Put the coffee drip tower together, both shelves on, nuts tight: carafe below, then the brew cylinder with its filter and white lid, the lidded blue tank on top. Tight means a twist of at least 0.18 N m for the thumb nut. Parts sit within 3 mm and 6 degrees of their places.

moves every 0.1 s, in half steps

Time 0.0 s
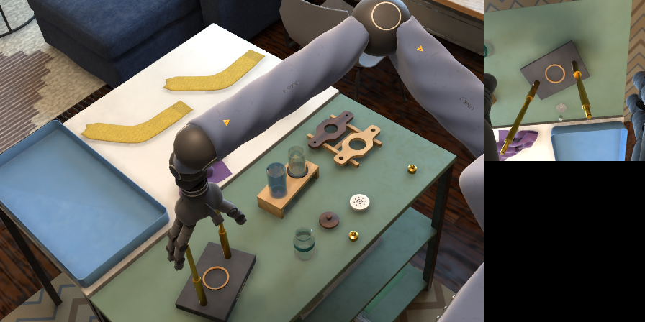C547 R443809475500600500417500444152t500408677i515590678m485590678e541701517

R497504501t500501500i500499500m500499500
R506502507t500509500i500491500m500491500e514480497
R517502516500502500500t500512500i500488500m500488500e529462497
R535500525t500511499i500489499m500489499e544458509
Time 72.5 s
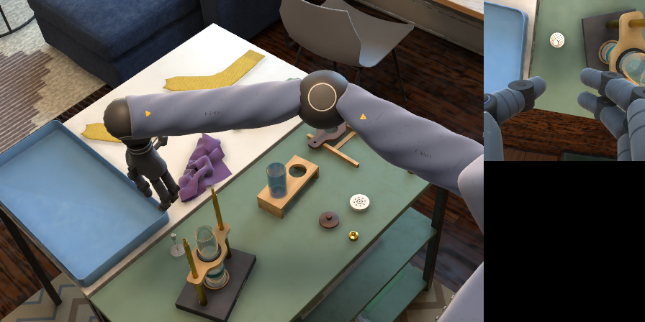C547 R406822520500600499580500440038t500466677i515527678m485527678e513731499

Rt500510498i500495499m500495499
Rt500501500i500501500m500501500
Rt500501500i500502500m500502500
hold
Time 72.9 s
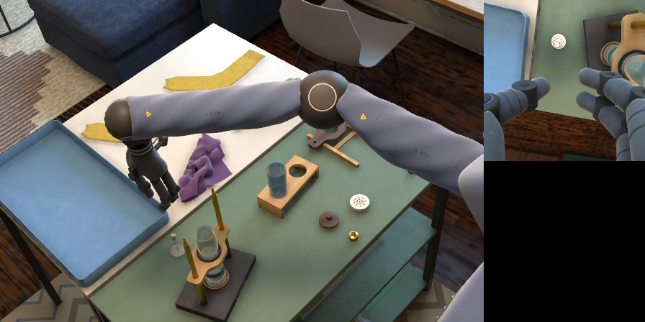C547 R407822520500600500580500440033t500471676i515526678m485526678e513731500

Rt500499501i500503501m500502501
Rt500488505i500513504m500513504
Rt500466507i500534506m500534506
Rt500450502i500545502m500545502
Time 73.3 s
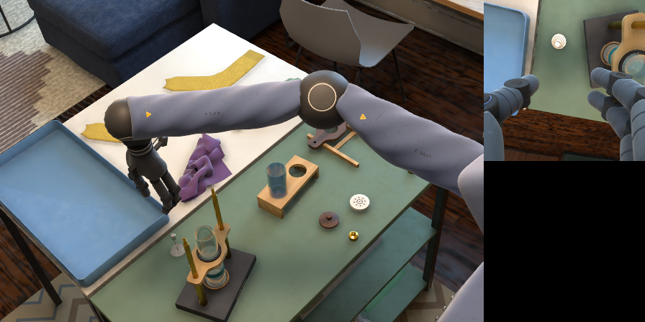C547 R406822520500600500580500440077t500449683i515549684m485549684e513731500

Rt500454496i500544497m500544497
Rt500469493i500529495m500529495
Ri500519496m500519496
Rt500496499
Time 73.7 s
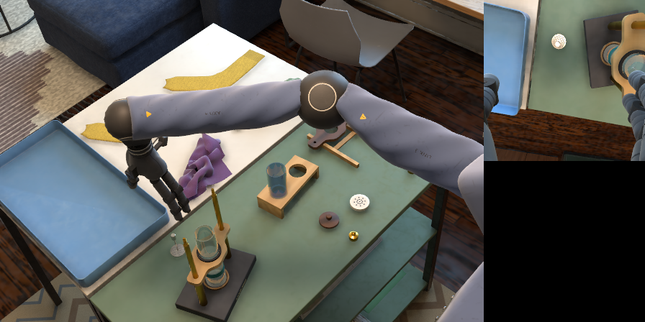C547 R406822520500600500580500440152t500410677i515588679m485587679e513731500

Rt500499500
Rt500498500
Rm500501500
R497506503t500506500i500494500m500495500
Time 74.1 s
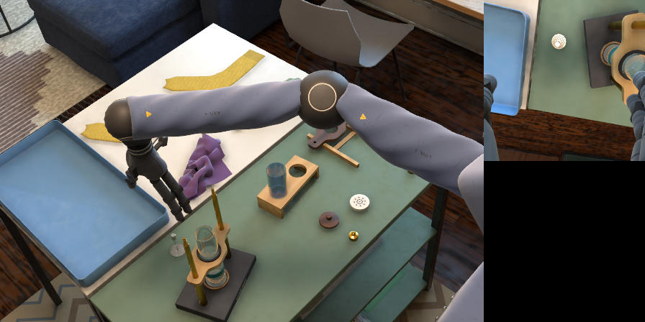C547 R406822520500600500580500440152t500408677i515590678m485590678e513731500

R498512506t500512500i500488500m500488500
R496520509
R496528511t500509499i500490499m500490499e511486511
R495532513t500507499i500490499m500490499e512480509
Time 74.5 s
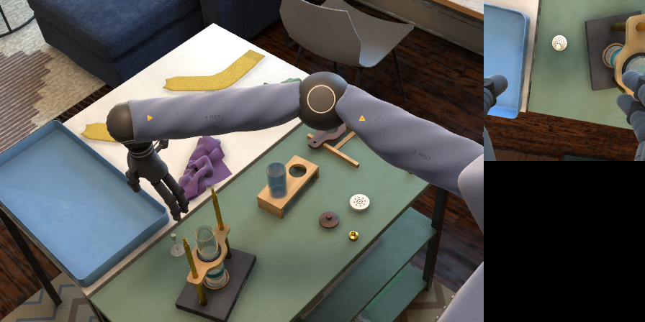C547 R406826522500600500580500440131t500422677i515575678m485576678e513732500

R497536514t500506500i500490500m500489500e513482512
R498540516t500506500i500489500m500488500
R498542516498498499500t500507500i500488500m500488500
R497540518t500507500i500489500m500488500
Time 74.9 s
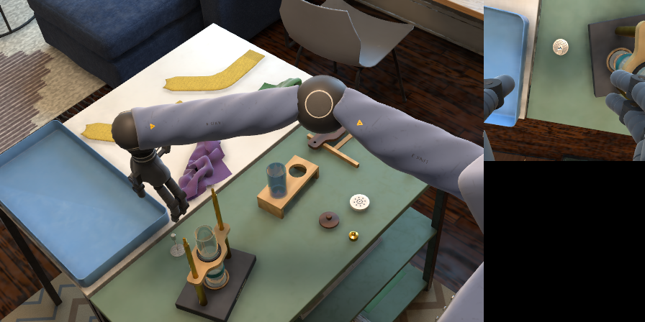C547 R406834524500600499580499440108t500431677i515561678m485561678e512735500

R495540517500500500500t500508500i500488500m500488500
R495538517t500508500i500488500m500488500
R497540514t500509500i500488500m500488500
R497540512t500509500i500488500m500488500
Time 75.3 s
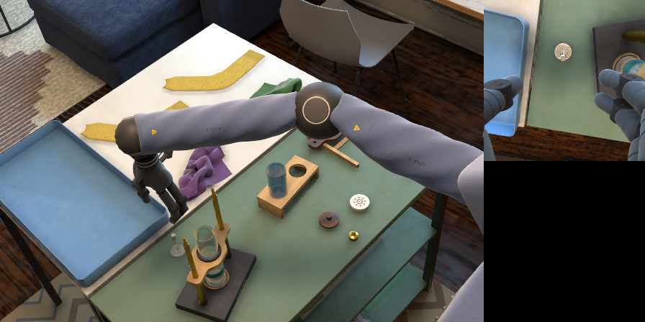C547 R406841527500600499580499440084t500440677i515548678m485547678e511740501

R498542510t500509500i500488500m500488500
R498542510t500509500i500488500m500488500
R496542509t500511500i500488500m500488500
R497542507t500512500i500488500m500488500
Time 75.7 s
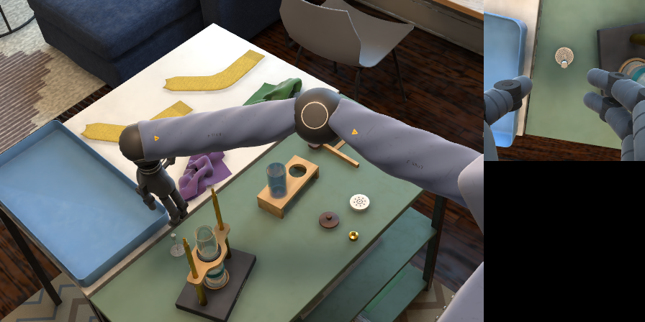C547 R406850528500600499580499440058t500452677i515533678m485533678e511745503

R496542505t500512500i500488500m500488500
R496540505t500512500i500495500m500495500
R497542503t500512500i500494500m500495500
R499544504t500513500
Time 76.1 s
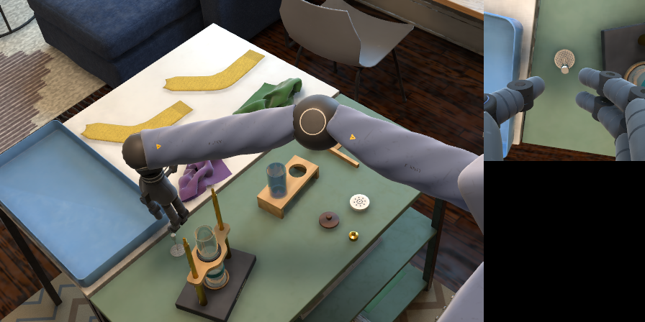C547 R406858528500600499580499440034t500467677i515525678m485524678e510750503

R499544504t500502499i500497499
R499542504t500505498i500494498m500494498
R497536503t500505500i500499500m500499500
R496528505t500507499i500497499m500496499
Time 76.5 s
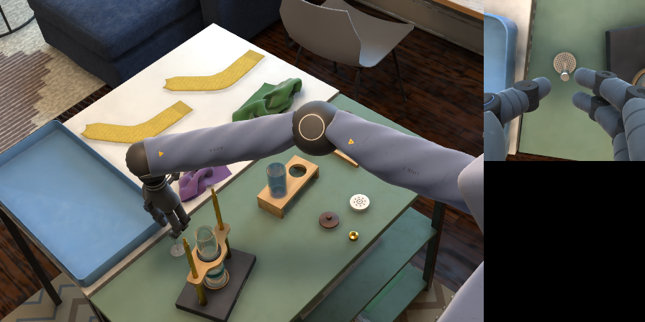C547 R406865528500600499580499440024t500474676i515521677m485521678e509755504

R497522503t500510497i500494498m500494498
R499518502t500501501i500502501m500502501
Rm500504501
R497506503t500496502
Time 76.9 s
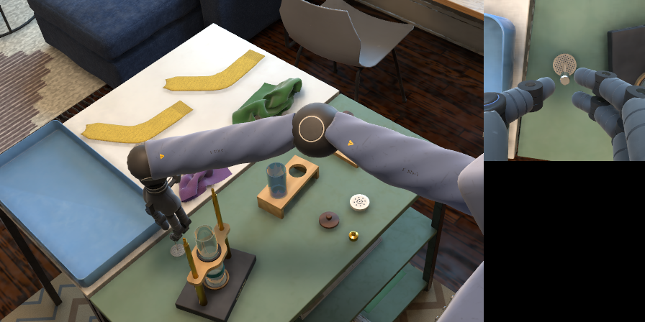C547 R406868528500600500580500440021t500477677i515521678m485521678e509757504

hold
Ri500501500
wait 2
R498506506
hold
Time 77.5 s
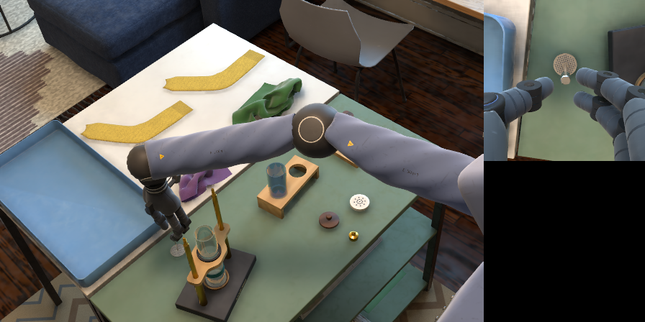C547 R406868529500600500580500440024t500476677i515523678m485522678e509757504

hold
hold
Re508492512
R497504503
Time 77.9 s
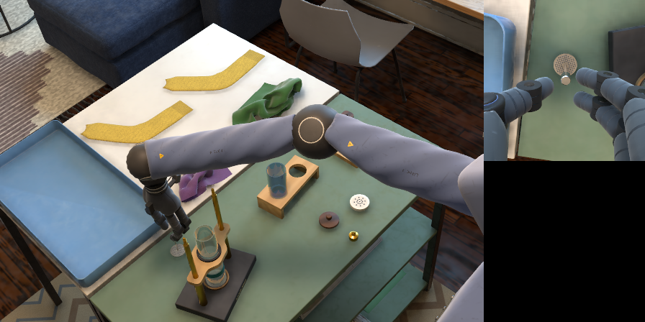C547 R406868528500600499580500440024t500476677i515523678m485522678e509758504

Re507504514
hold
R497508501e508498512
R495512496e507496509
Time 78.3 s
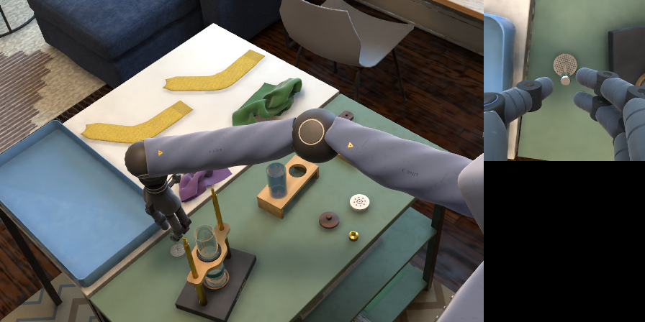C547 R406868528500600500580500440024t500476677i515523678m485522678e509761504

R494514493e507494509
R495514496e507490509
R497520497e508494512
R496522499
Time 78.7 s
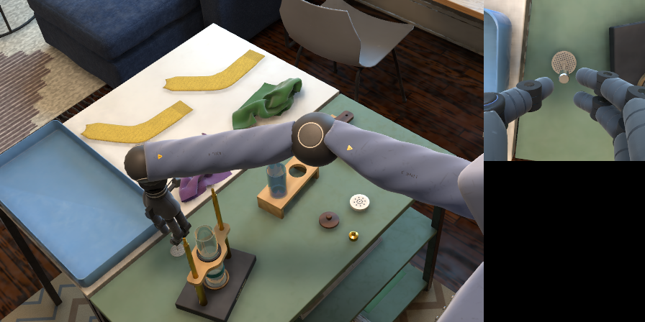C547 R405871527500600500580500440024t500476677i515523678m485522678e508763503

R496524500
R496522505
R496520505
R496516505
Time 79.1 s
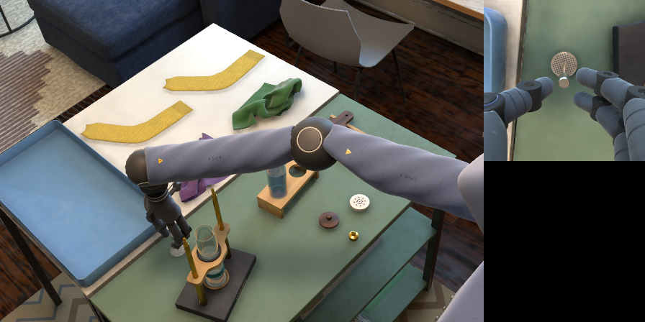C547 R405874527500600500580500440024t500476677i515523678m485522678e508766503

R497514503
R497512503
R497510503
hold
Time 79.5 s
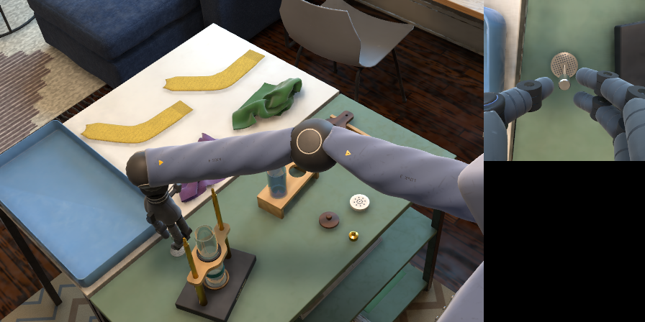C547 R405876527500600500580500440024t500476677i515523678m485522678e508767503

hold
Rt500501500i500498500m500498500
Rt500505500i500495500m500495500
Ri500495500
Rt500505500i500495500m500495500
Rt500505500i500494500m500495500
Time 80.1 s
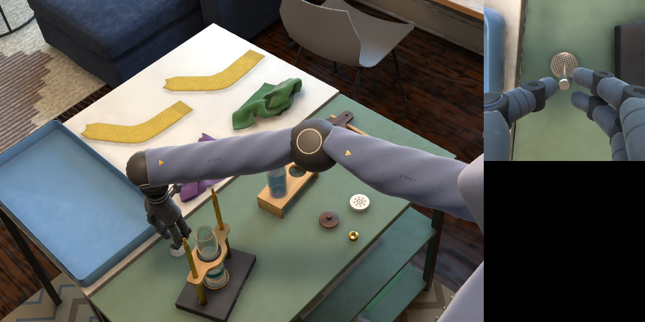C547 R405876527500600500580500440014t500481676i515518678m485518678e508767503

Rt500505500i500495500m500495500
Rt500505500i500494500m500495500
Rt500499500i500499500m500495500
Rt500499500m500495500
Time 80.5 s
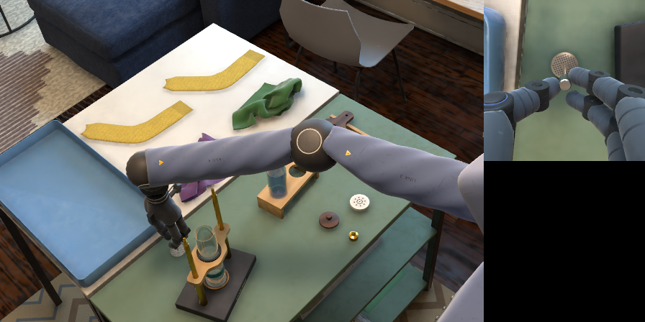C547 R405876527500600500580500440006t500484677i515514679m485512678e508767503

Rm500495500
Rt500505498i500496498m500499499
Rt500508497i500494498m500498498
Ri500493498
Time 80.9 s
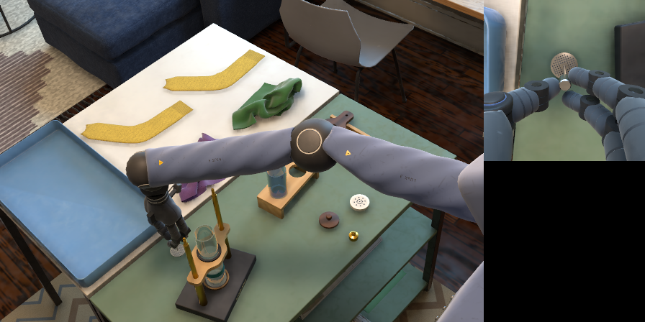C547 R405876527500600500580500440004t500485676i515514678m485508677e508767503

hold
hold
R497494503i500492497
R497482503
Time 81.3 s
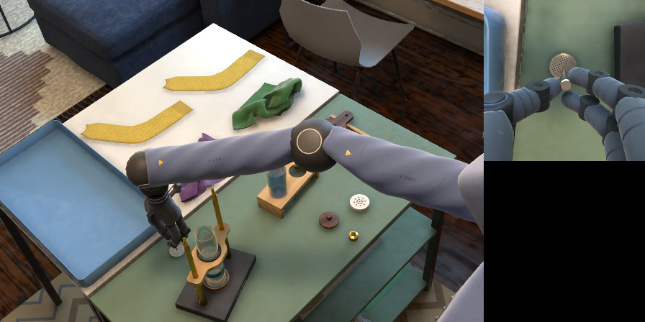C547 R405875526500600500580500440002t500486676i515514679m485507676e508767503

R499468504m500499500
R499458502
R499450502
R502446501
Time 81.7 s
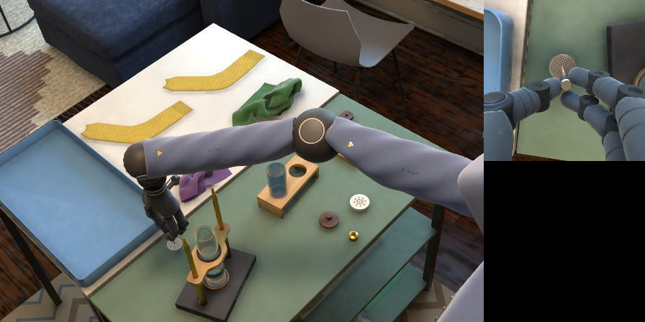C547 R405866526500600500580500440002t500486676i515514679m485506676e509760504

R504444500
R505446498
R508444497e525426519
R509444495e527422517
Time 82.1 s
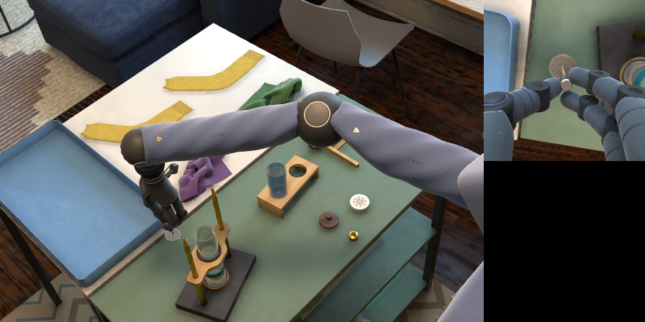C547 R407853525500600500580500440002t500486676i515514679m485506676e512749507

R507444492
R507446492
R509446495e527428509
R511446494e526422504
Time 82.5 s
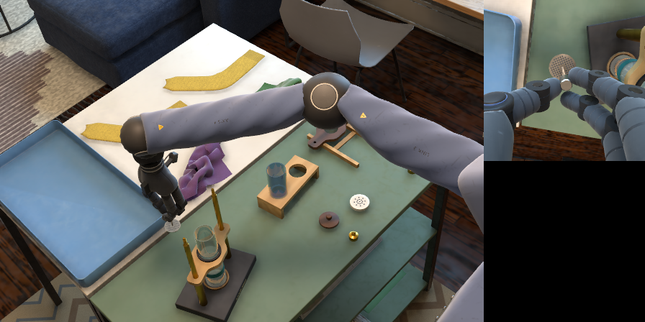C547 R409840523500600500580500440002t500486676i515514679m485506676e516737508

R510444491
R508446490
R506446491
R506448491e523434492
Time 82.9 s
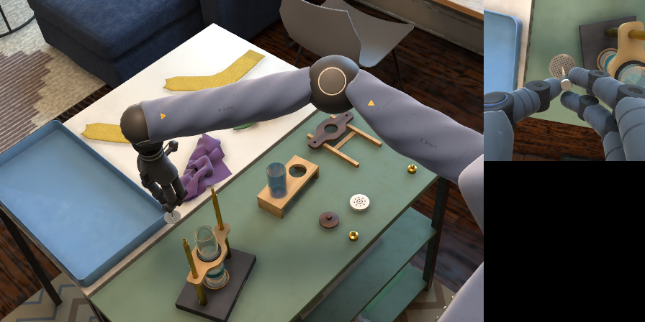C547 R412827521500600500580500440002t500486676i515514679m485506676e519727507

R507444492e526426489
R512444487
R515448484
R520452482
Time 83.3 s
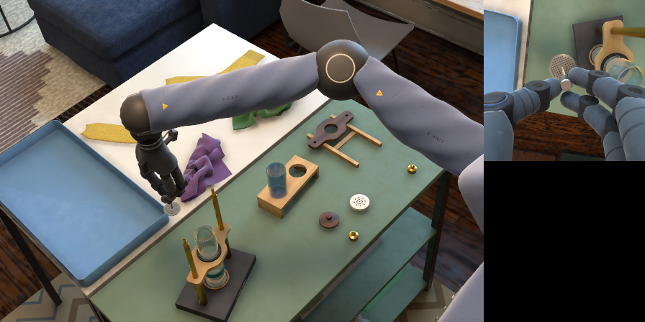C547 R415815518500600500580500440002t500486676i515514679m485506676e523716505

R525460475
R530470467e546432508
R535480462e548434509
R539486457
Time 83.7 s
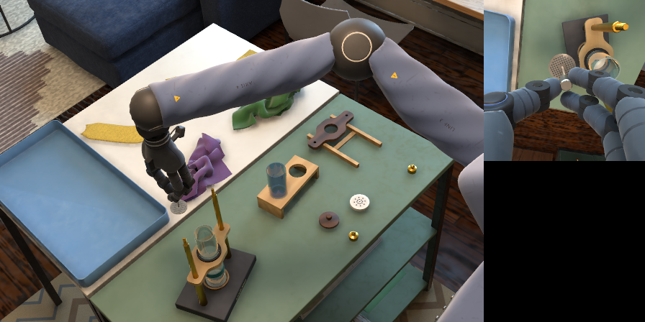C547 R422807510500600500580500440002t500486676i515514679m485506676e530705507

R538494459
R539496462
R539502462
R537506461
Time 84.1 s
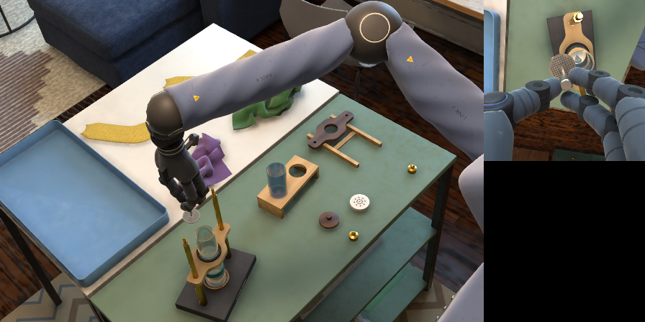C547 R431806501500600500580500440002t500486676i515514679m485506676e538701513

R526518472
R514528482
R504532495
R499526502
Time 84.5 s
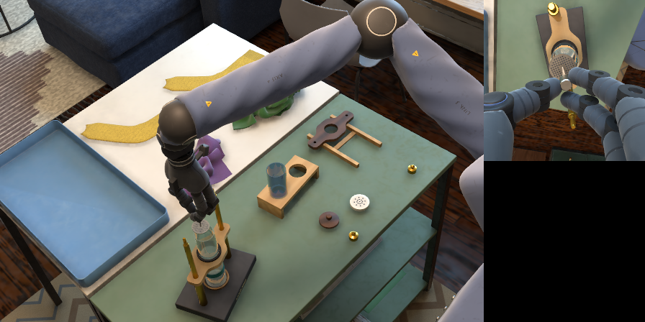C547 R435810497500600500580500440002t500486676i515514679m485506676e540702516

R497516503
hold
hold
hold
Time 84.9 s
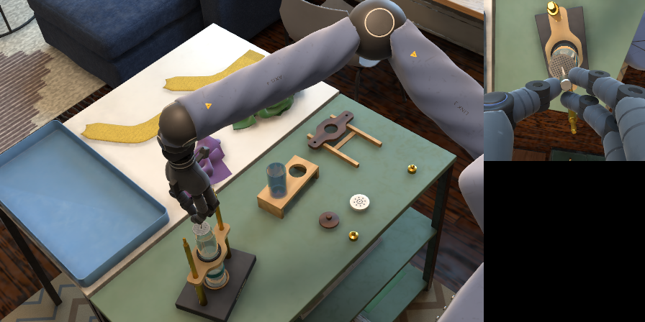C547 R435811497500600500580500440002t500486676i515514679m485506676e540703517

R497506501501500498500t500505499i500491497
R497510501500500496500
R495512502500500496500
R495512502500500496500
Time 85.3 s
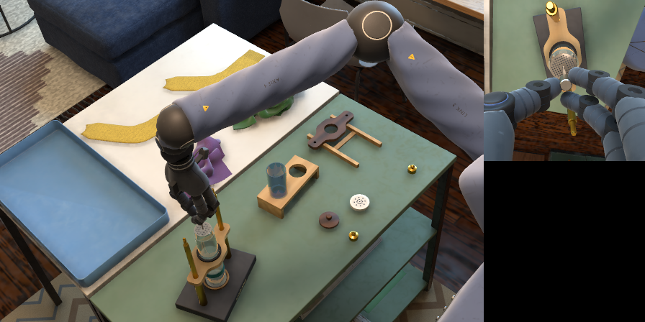C547 R435812497502600500580498440002t500486677i515514679m485506676e538704515

R497510501500500494500
R497510501500500494500
R496508500
R497508503501500496500
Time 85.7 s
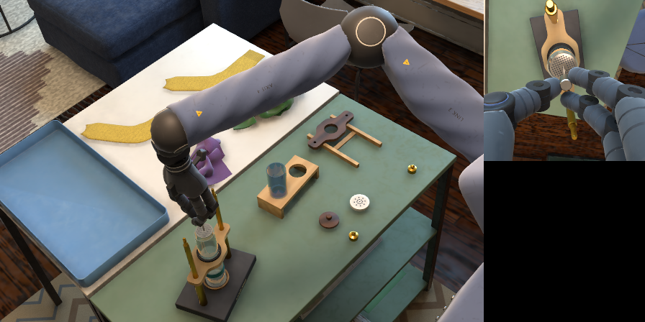C547 R435814497506600500580495440002t500486677i515514679m485506676e535704513

hold
hold
hold
hold
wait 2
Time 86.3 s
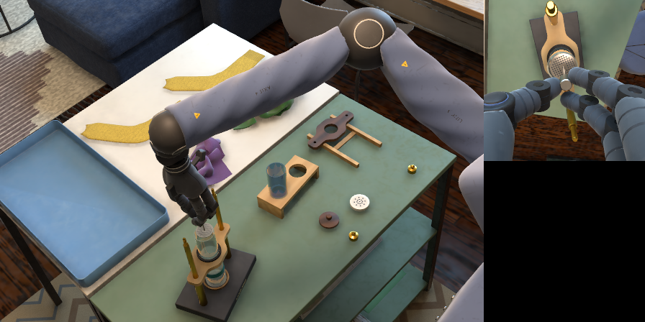C547 R435814497507600500580495440002t500486677i515514679m485506676e535704512

R496504499
hold
hold
hold
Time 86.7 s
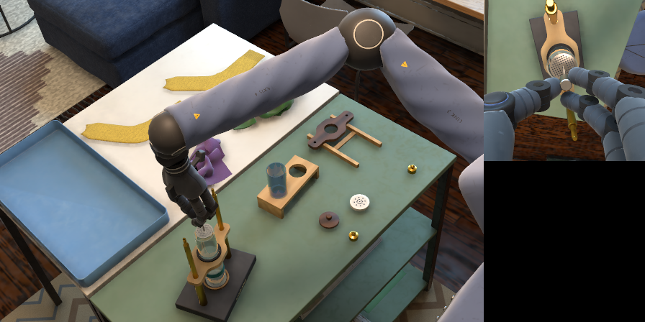C547 R435814497507600500580495440002t500486677i515514679m485506676e534704512

hold
R497506503
hold
R497508503
R497508501
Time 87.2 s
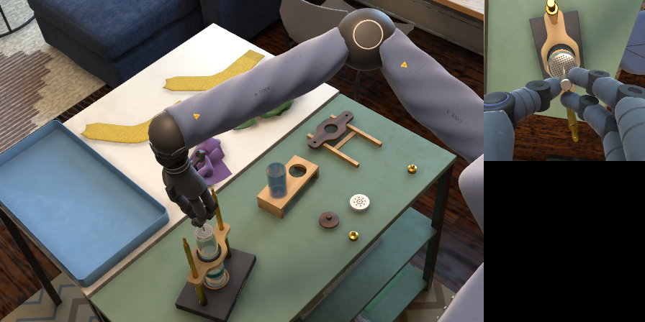C547 R435815497507600500580495440002t500486677i515514679m485506676e534705512

R497510501
R497508501
R497508501
R497510501
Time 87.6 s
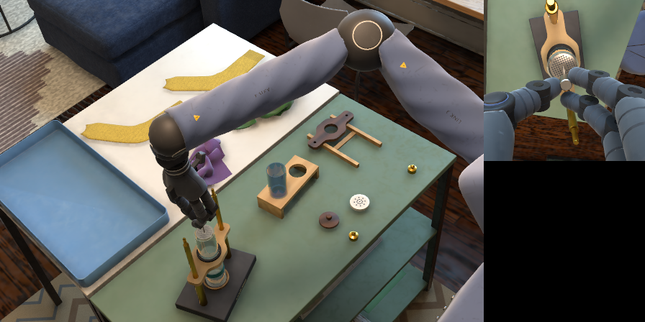C547 R435816497507600500580495440002t500486677i515514679m485506676e534705512

R497510501
R497510501
R497512503
hold
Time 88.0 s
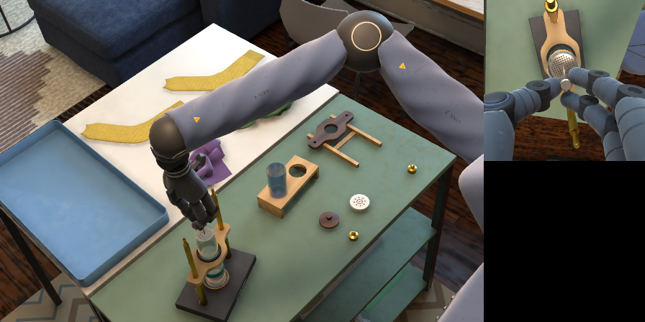C547 R435818497507600500580495440002t500486677i515514679m485506676e534706512

R497506501
hold
hold
hold
R499506504
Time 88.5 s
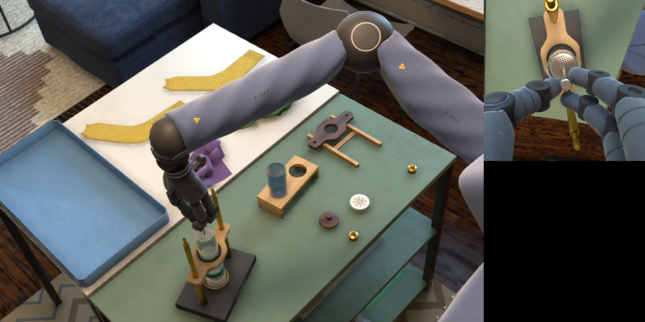C547 R435818497507600500580495440002t500486677i515514679m485506676e534707513

R499510504
R497514503
R497516503
R497516501
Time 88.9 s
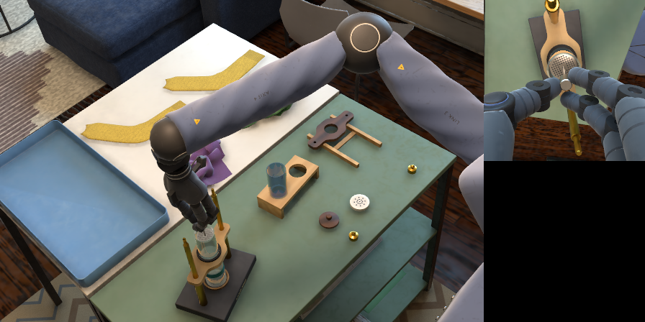C547 R434820497507600500580495440002t500486677i515514679m485506676e533708513

R497516501
R499514502
R499514502
R499514502
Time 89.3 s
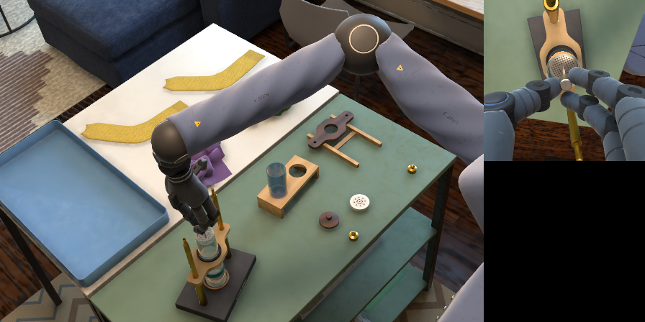C547 R435822497507600500580495440002t500486677i515514679m485506676e533709514

R499516502
R497514501
R496514500
R497514501e506490500
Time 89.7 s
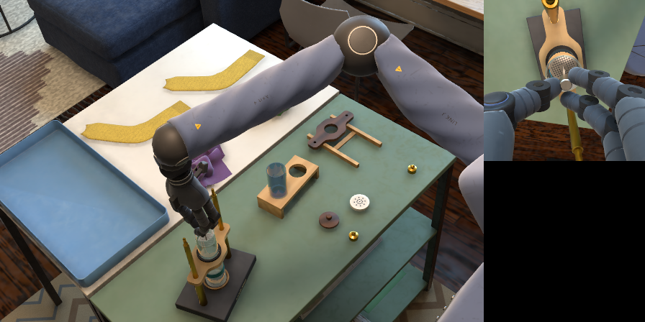C547 R435825497507600500580495440002t500486677i515514679m485506676e533711514

R497516501e508490501
R497516501
R499516502
R499514502
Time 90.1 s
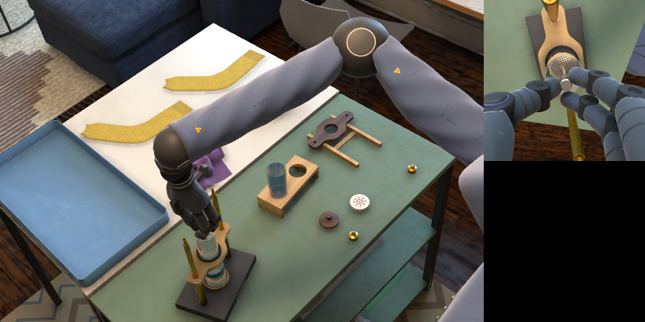C547 R435828497507600500580495440002t500486677i515514679m485506676e532712515

R497512501
R497510501
R497510501
R497510503
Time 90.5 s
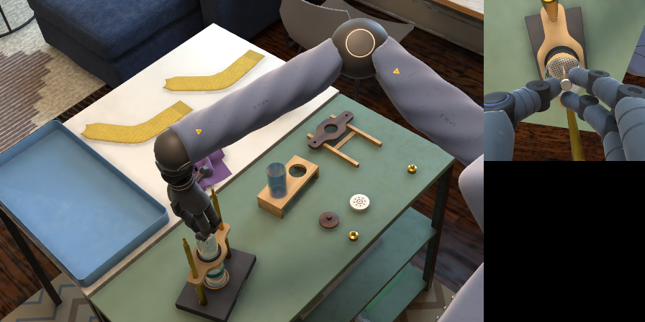C547 R435829497507600500580495440002t500486677i515514679m485506676e532713515

R497508501
hold
hold
hold
Rt500502499i500495498
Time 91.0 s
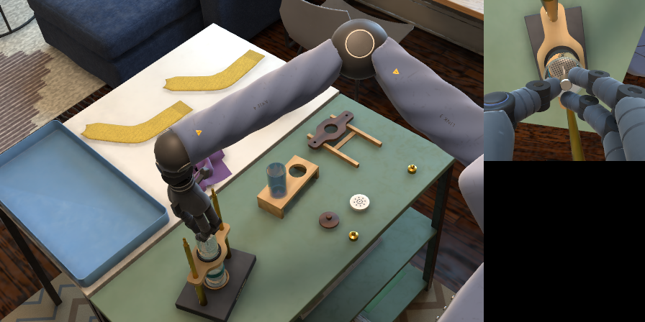C547 R435830497507600500580495440002t500486677i515514679m485506676e532713515

Rt500499500i500499500
Rt500498500i500502500m500502500
Rt500498500i500503500m500503500
Rt500497500i500504500m500505500
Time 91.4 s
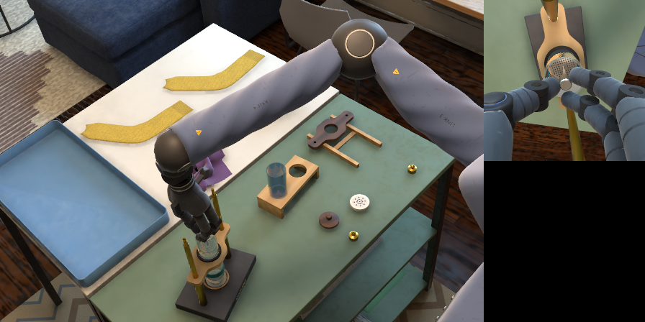C547 R435830497507600500580495440005t500484677i515516679m485507676e532713515

Rt500493500i500506500m500510501
Rt500494500i500505499m500510501
Ri500503499m500508501
Rm500505501
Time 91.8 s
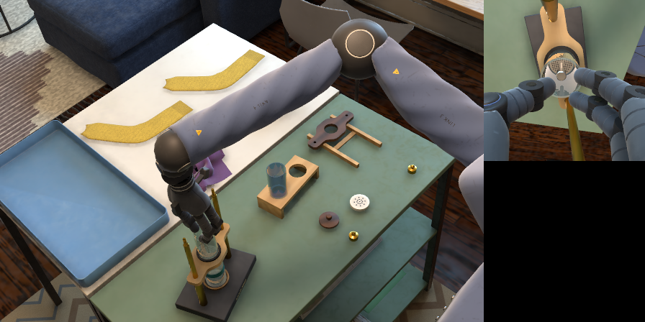C547 R435830497507600500580495440018t500478677i515521678m485518677e532713515

Rt500498500
hold
Ri500499500m500502501
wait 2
R497494503t500489500i500509500m500512500
R497482503t500480500i500515500m500521500
